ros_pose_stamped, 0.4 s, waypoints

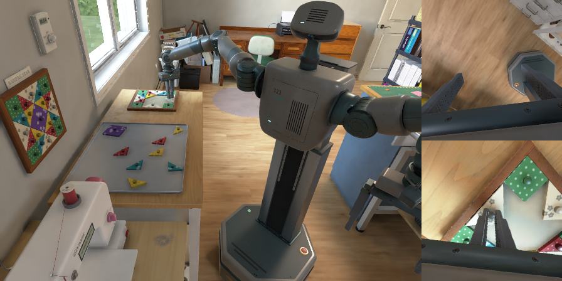R 20 -885 880, 0 0 -100, 99 -16 0, 14. L 440 433 1119, 0 0 -100, 0 -100 0, 128. Base. Camera 954 390 1594, -60 -57 -56, -71 70 5
right_pose: {position: {x: 0.0198, y: -0.8848, z: 0.8796}, orientation: {x: -0.762, y: -0.647, z: 0.001, w: 0.001}}
right_gripper: {position: 0.0144}
left_pose: {position: {x: 0.4397, y: 0.4333, z: 1.1188}, orientation: {x: -1.000, y: 0.000, z: 0.001, w: 0.000}}
left_gripper: {position: 0.1280}
base: {forward: 0.0000, left: 0.0000, turn_left: 0.000}

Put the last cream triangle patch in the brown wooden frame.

right_pose: {position: {x: 0.0183, y: -0.8834, z: 0.8736}, orientation: {x: -0.766, y: -0.643, z: 0.002, w: -0.003}}
right_gripper: {position: 0.0294}
left_pose: {position: {x: 0.4395, y: 0.4334, z: 1.1188}, orientation: {x: -1.000, y: -0.001, z: 0.000, w: -0.001}}
base: {forward: -0.0001, left: -0.0002, turn_left: 0.000}
